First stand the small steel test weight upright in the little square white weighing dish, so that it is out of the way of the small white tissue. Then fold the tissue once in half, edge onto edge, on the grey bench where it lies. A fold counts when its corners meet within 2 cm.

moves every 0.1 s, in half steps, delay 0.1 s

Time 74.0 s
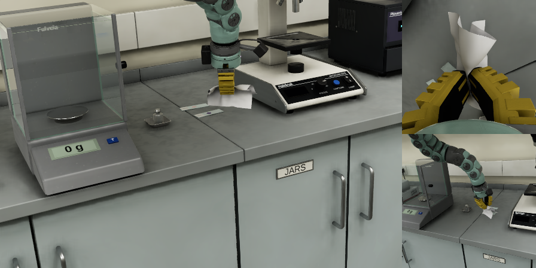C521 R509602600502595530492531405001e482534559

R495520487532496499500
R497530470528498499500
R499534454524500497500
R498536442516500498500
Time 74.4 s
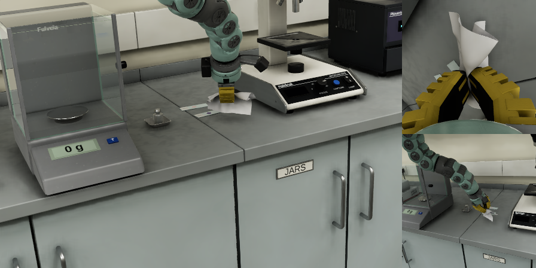C521 R508607597502586551495552414001e490539540

R502534439504500500500
R502530441494502499500e515500468
R496526448490502499500e496498482
R495520458492500499516e497500488
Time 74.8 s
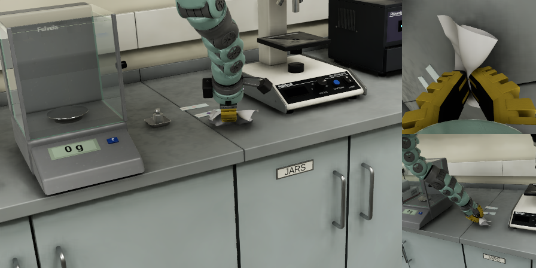C521 R508614584503585553495553415001e495540531

R499512476e497500494
R499506490496500500500e496500500
R498502498e498500502
Re498500500
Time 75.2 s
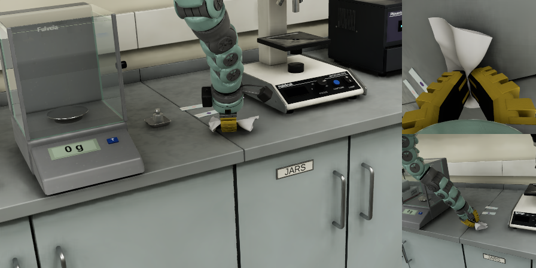C521 R508616579503587550496550414001e495540530

hold
R500500500
hold
hold
hold
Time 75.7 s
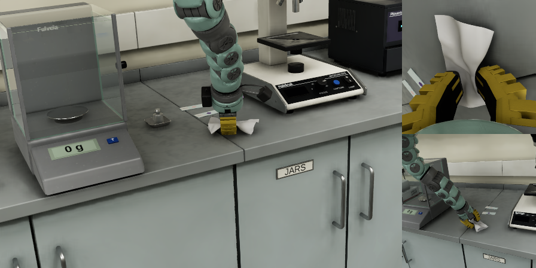C521 R508616579503587550495550413018e495540530

R499496488e499494488
R499488474e494488479
R499480468496500500500
R501474476490500501500
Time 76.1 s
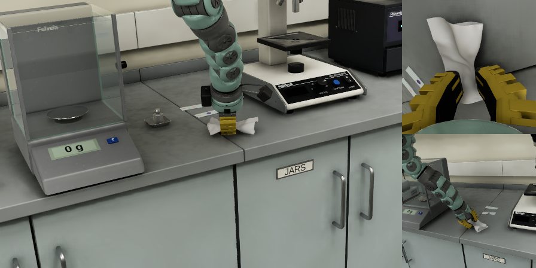C521 R507614575502588548495548413018e493537526

R502464480480500500500
R502456480472500501500
R502456484470500501500
R504462485472500501500e464480538
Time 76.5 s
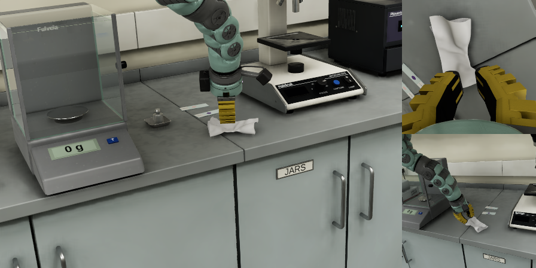C521 R507604571502595532495532405018e484531530

R501472490480500502500e470486535
R503480494486500502500e481492526
Re494498515
R502498498
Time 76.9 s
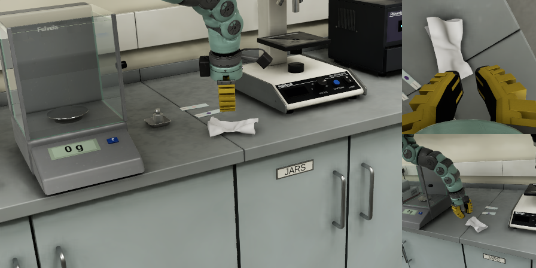C521 R507600569501598521495521402018e479529536

hold
hold
R509508507496500500482
R522518514490498499500e505522548
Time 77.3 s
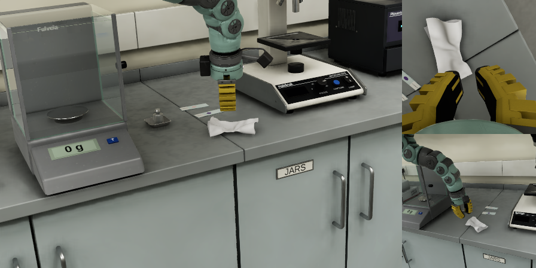C521 R508601569501598520495520402018e479530538

R537528524482494500500e529532561
R545534527478492500500e544538568
R545532529478494500500e547534565
R535528522480494502500e542526554
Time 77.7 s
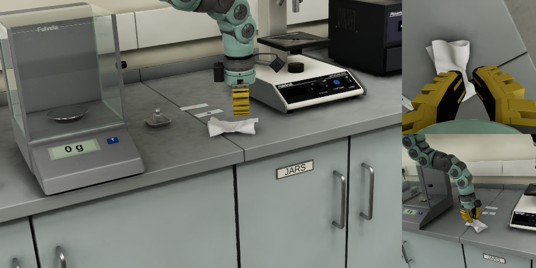C521 R517608574500600505499505400004e487537551

R522526520
R510526517
R504522518500500498500
R500518518
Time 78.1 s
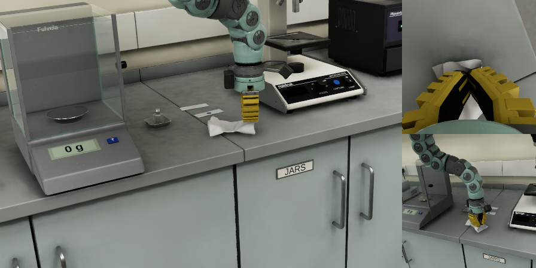C521 R520613578500600500501500400000e492540557

R500516516
R502516516
R499518510
R499516506
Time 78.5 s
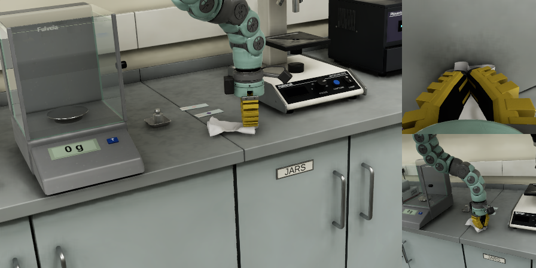C521 R520618582500600500501500400000e494543561

R500508502
R500502502
hold
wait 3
R498486500
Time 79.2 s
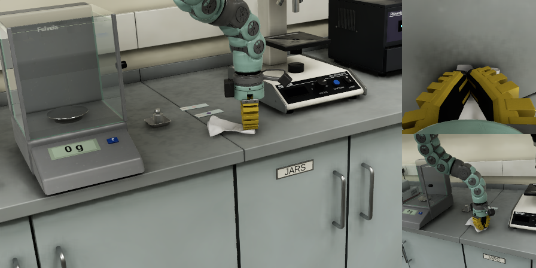C521 R520619582500600500501500400000e495543561

R496472498500500500530
R485464496e474482497
R477464490e465478494
R472472487e469480489
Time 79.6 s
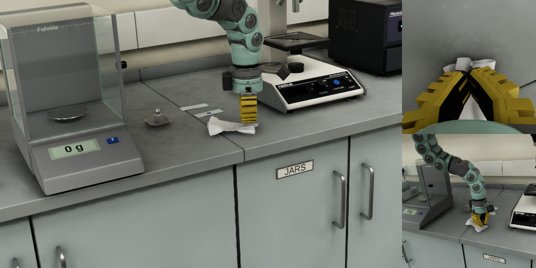C521 R518613582500600500501500400000e489539559

R474482485e473482489
R485490492
hold
hold
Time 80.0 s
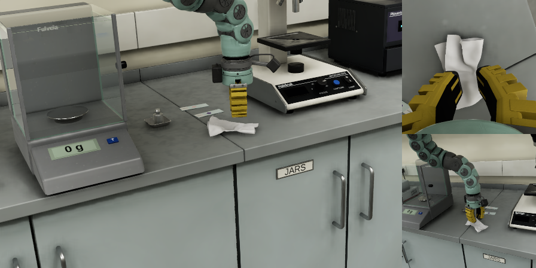C521 R514609579500600500501500400029e485537558

hold
hold
hold
R506504501500496500480
R515508504500490500500
